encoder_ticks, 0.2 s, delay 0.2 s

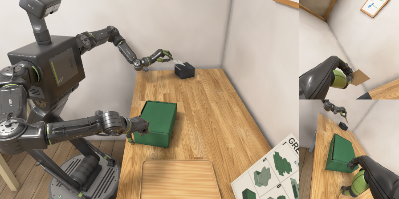R joints 78 49 -85 89 113 -47 -44, 528 -140 918, 6 17 -98, 33 93 18, 60, tips 15 9 124, 24 84 125, 6 84 125, -10 40 66, -21 39 59. L joints 35 87 -72 109 -46 -75 131, 482 554 990, 77 51 -39, -33 -22 -92, 0, tips 15 -41 123, 23 -52 125, 6 -53 125, -10 -42 56, -22 -41 51. Torso joints 407. Base. Camera 827 -749 1543, -30 78 -55, 94 34 -5
2931,2607,1079,3058,3334,1516,1545,60,15,9,124,24,84,125,6,84,125,-10,40,66,-21,39,59,2441,3036,1234,3288,1528,1198,3541,0,15,-41,123,23,-52,125,6,-53,125,-10,-42,56,-22,-41,51,407,0,0,2048

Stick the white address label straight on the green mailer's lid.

2931,2607,1079,3058,3334,1516,1545,60,15,9,124,24,84,125,6,84,125,-10,40,66,-21,39,59,2425,3005,1236,3393,1488,1142,3475,0,15,-50,120,22,-46,123,6,-49,122,-11,-42,56,-21,-41,51,407,0,0,2048
